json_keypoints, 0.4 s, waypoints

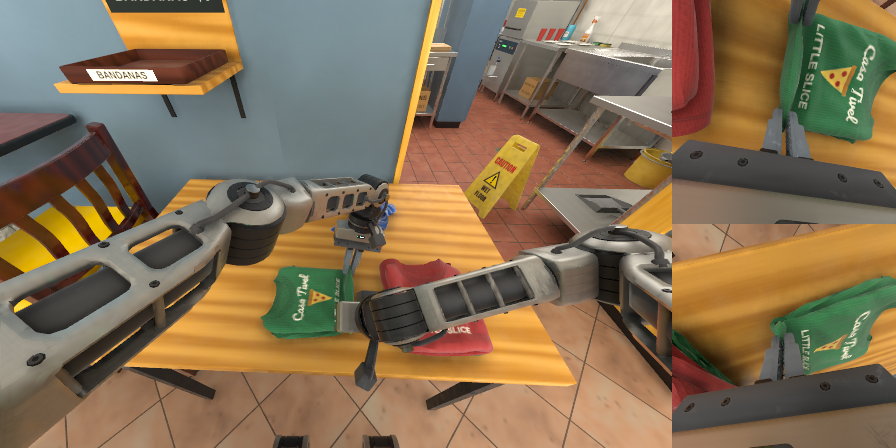R 316 -35 40, 34 22 -92, -4 98 21, 4. L 443 -33 42, -34 21 -92, 3 98 21, 7. Base. Head 0 45. Camera 121 0 525, 71 0 -71, 0 -100 0
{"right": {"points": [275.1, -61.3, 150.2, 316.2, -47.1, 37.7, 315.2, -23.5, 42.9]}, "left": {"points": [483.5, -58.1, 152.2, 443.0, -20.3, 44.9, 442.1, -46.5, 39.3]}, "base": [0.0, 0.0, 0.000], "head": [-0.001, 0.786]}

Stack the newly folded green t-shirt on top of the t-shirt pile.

{"right": {"points": [275.3, -63.1, 146.8, 316.1, -48.3, 34.5, 315.2, -28.7, 38.5]}, "left": {"points": [483.1, -60.4, 148.6, 442.6, -23.6, 41.1, 441.7, -49.0, 35.8]}}
